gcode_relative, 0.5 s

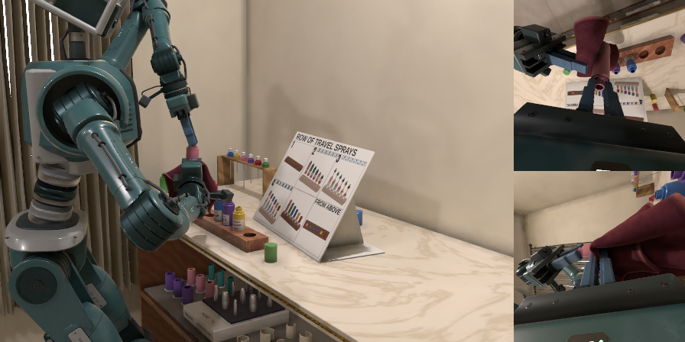R 295 18 221, 14 95 26, 5 26 -96, 5. L 296 54 280, 29 -7 -95, 21 98 -1, 16. Base. Camera 142 -1433 497, 21 96 -20, 98 -21 0

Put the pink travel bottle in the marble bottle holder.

T1 G91 G1 X-0.1 Y0.1 Z-22.5 A0.0 B0.0 C0.0 S0.0
T2 G91 G1 X-0.4 Y-1.4 Z22.6 A0.3 B0.5 C27.8 S0.0
